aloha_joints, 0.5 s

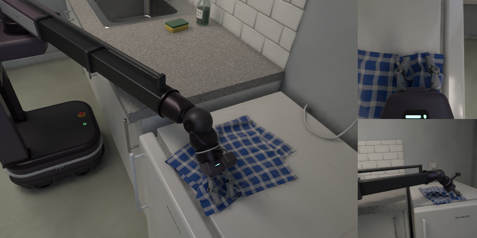R joints 70 301 301 -15 -47 -160, 437 -1152 871, 6 -70 -71, -100 -9 1, 36. Torso joints 511. Camera 152 -1450 1473, 34 67 -66, 90 -43 3
[1.217, 0.301, 0.301, -0.259, -0.828, -2.786, 0.51, 0.511]

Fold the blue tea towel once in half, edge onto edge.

[1.216, 0.298, 0.298, -0.267, -0.798, -2.775, 0.54, 0.513]
